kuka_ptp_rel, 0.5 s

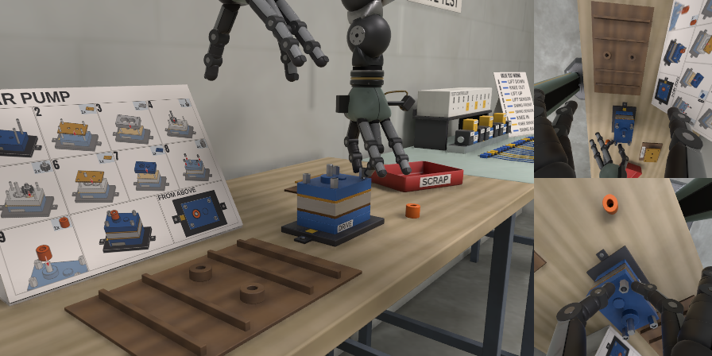R joints 81 18 -108 105 -71 -14 26, 417 -44 116, 0 1 -100, -87 50 0, 22, tips 0 -20 145, 23 103 129, 0 19 147, -23 101 131. L joints 112 54 -113 127 -78 7 -19, 426 254 292, 0 0 -100, 100 0 0, 126, tips 0 76 145, 23 -103 129, 0 -74 147, -23 -103 129. Torso joints 927. Base. Camera -32 738 287, 65 -73 -21, -75 -66 -1

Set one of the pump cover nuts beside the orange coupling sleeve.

R: PTP_REL {A1 0.48, A2 -0.31, A3 -0.69, A4 0.09, A5 0.42, A6 0.40, A7 61.58}
R: GRIP(22.2)
